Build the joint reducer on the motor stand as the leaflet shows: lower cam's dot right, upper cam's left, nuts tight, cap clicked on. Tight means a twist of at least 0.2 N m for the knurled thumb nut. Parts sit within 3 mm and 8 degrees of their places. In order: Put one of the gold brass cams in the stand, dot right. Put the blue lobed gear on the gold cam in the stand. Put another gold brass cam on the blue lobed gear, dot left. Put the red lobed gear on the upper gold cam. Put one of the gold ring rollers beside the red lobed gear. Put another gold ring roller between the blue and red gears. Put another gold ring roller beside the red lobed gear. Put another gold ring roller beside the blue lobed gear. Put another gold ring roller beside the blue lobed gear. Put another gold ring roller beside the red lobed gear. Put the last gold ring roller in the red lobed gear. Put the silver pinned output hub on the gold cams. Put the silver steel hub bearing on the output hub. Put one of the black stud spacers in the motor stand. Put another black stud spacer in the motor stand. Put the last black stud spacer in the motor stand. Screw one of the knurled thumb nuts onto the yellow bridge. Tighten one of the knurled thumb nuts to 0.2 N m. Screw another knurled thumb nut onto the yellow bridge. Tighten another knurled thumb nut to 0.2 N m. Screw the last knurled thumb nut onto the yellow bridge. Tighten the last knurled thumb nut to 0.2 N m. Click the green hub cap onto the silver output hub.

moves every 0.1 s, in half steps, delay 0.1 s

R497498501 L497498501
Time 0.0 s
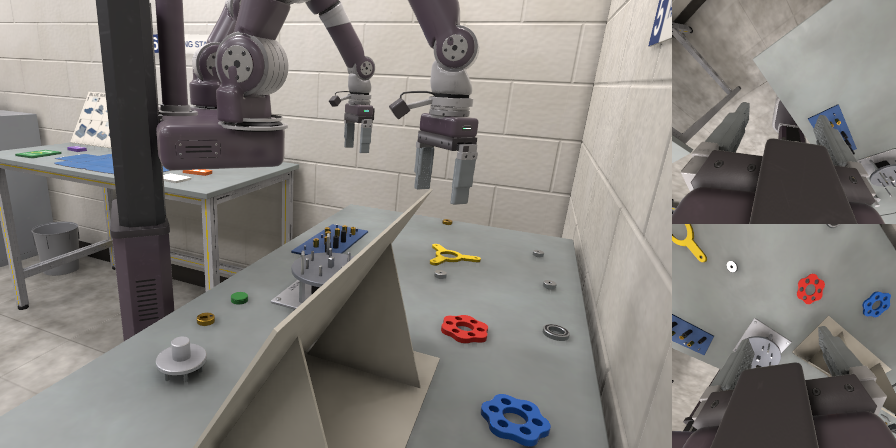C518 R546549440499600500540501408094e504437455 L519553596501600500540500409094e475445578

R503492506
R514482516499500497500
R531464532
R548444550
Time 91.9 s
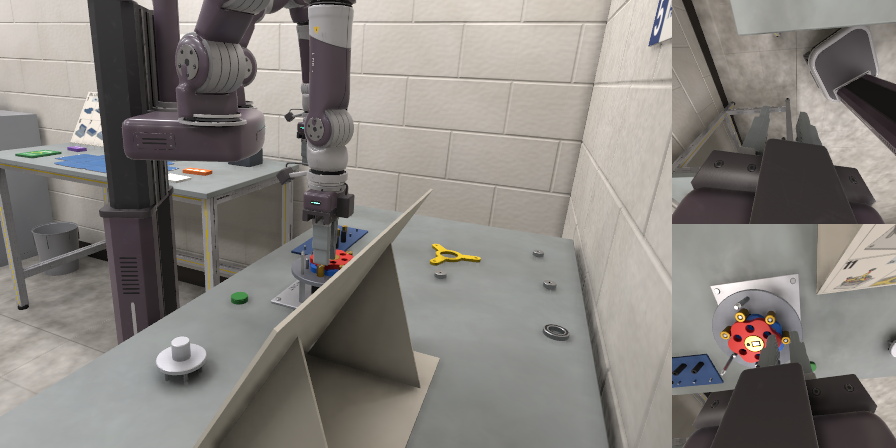C518 R498580441500600500465500406023e488453448 L485570614500600500438500422040e469445603

R512470599500486500500
R514488613500484500500
R517500619500482500500
R518508617502482501500
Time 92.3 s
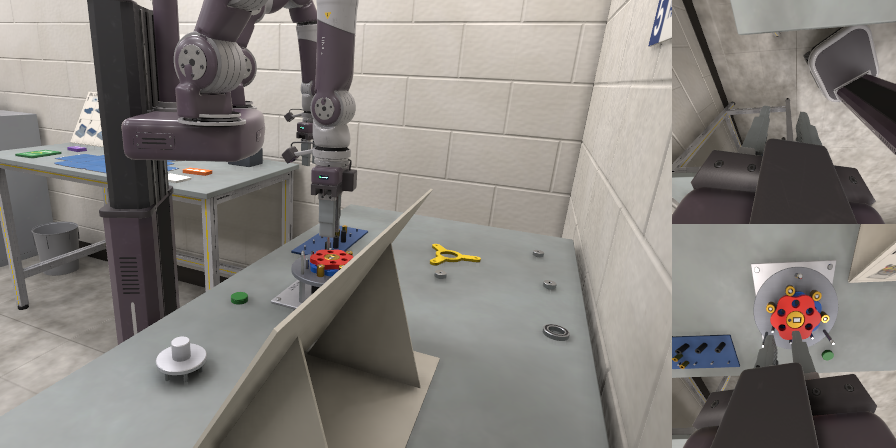C518 R500574465500600499476499403024e494447470 L485570615500600500438500422040e469445603

R518512617502482501500
R520514618503482499500
R520516618503482499500
R520520618504484500500
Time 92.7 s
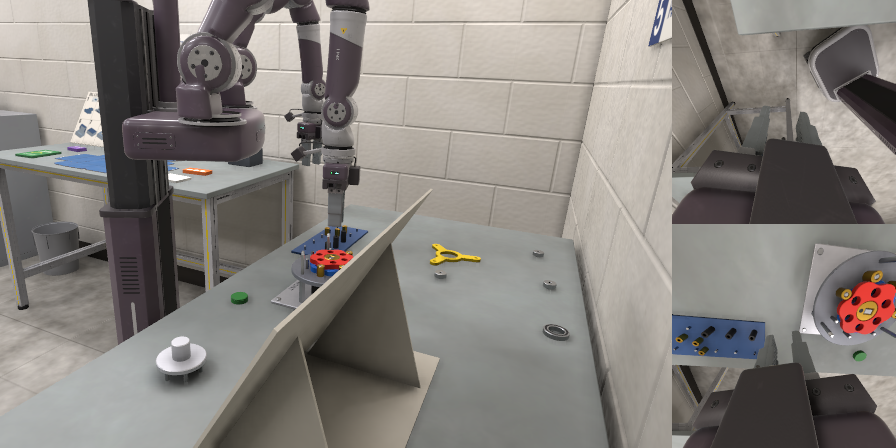C518 R503578487500600499488499401024e497450487 L485570615500600500438500422040e469445603

R522522619504484500500
R520522618503482499500
R520526618503482499500
R520528618502482501500e489534582
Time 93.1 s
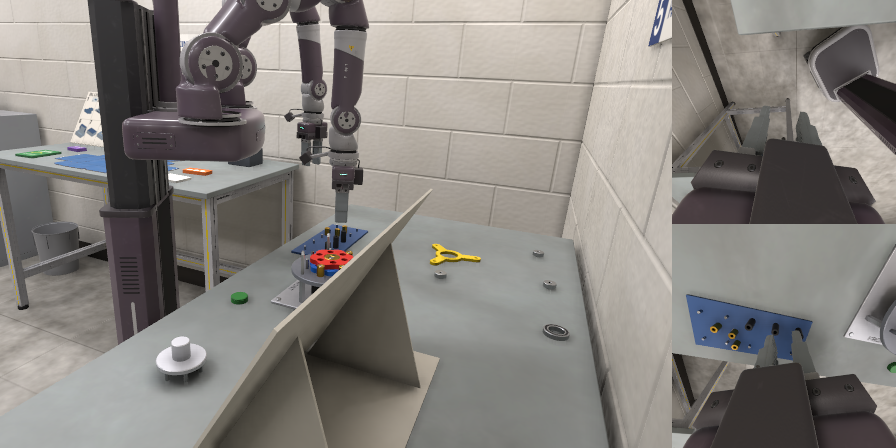C518 R507584515500600499502499400024e500458514 L485570615500600500438500422040e469445603

R520526614500484500500e479538570
R519524602501486498500
R506522575503490499500
R505514547503492499500
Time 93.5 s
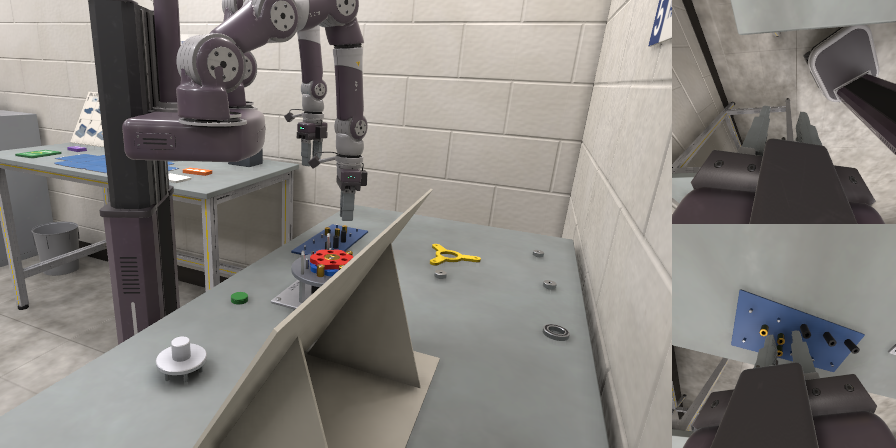C518 R511590536500600499513499401024e497465525 L485570615500600500438500422040e469445603

R502506522
hold
hold
hold
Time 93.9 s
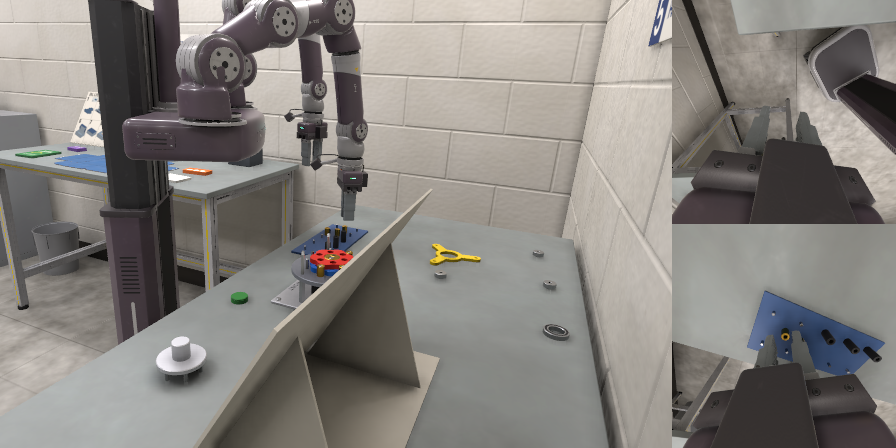C518 R512592542500600499516499401024e495468529 L485570615500600500438500422040e469445603

hold
hold
R499500497
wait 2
R499498497
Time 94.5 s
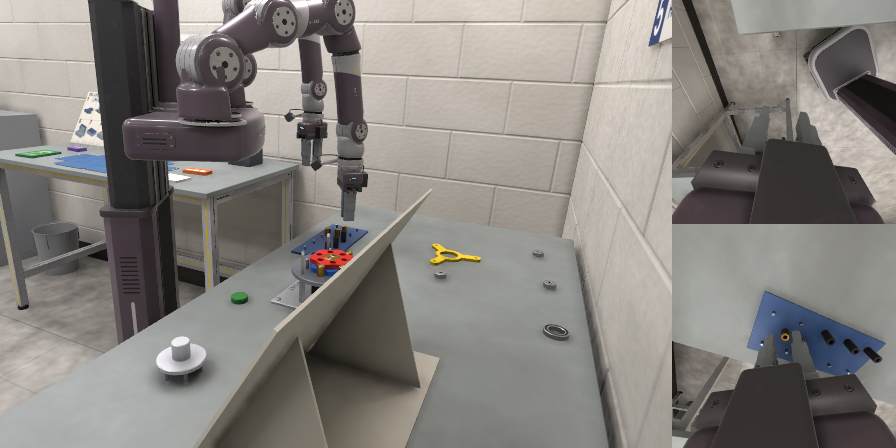C518 R512592542500600500516500401024e496468528 L485570615500600500438500422040e469445603

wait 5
R496504498501494498500
R496508498501488498500
R499514497500484500500
R499520497500482500500
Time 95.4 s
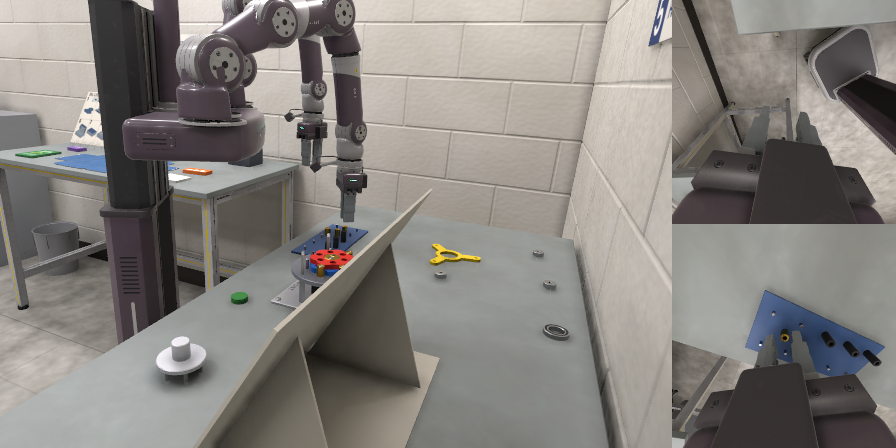C518 R512593542501600500521500402024e496469529 L485570615500600500438500422040e469445603

R498522499500488500500
R498518499
R498510499
hold
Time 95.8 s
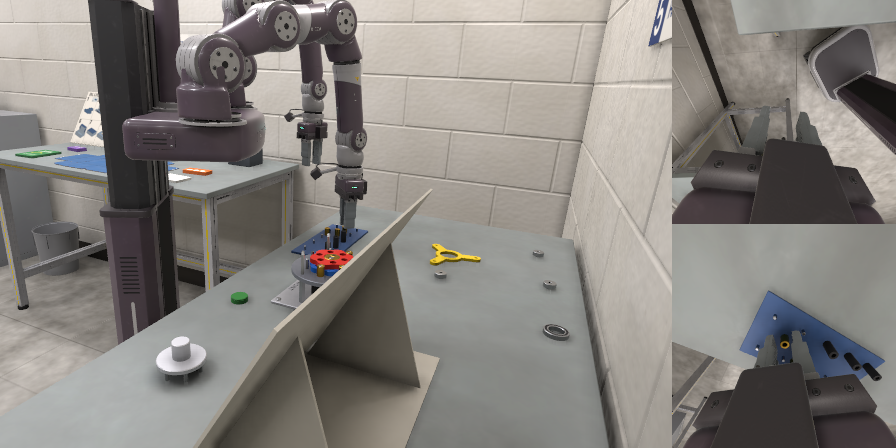C518 R512598542500600500529500404024e497473530 L485570615500600500438500422040e469445603

hold
R499498497502500501476
hold
hold
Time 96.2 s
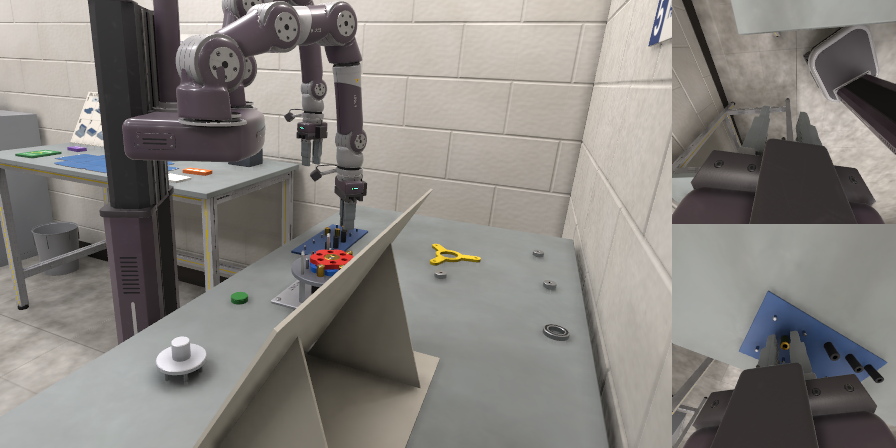C518 R512598542500600500529500404013e497473529 L485570615500600500438500422040e469445603

hold
hold
hold
R497480496
R497458489
